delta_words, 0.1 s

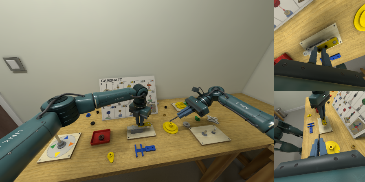R 237 347 382, -81 58 -13, -15 1 99, 4. L 16 411 388, 0 100 -1, 84 -1 -55, 15. Base. Camera 1311, 0 46 89, 100 0 0

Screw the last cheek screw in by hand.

R close 4 L right 0 close 4 B500500500
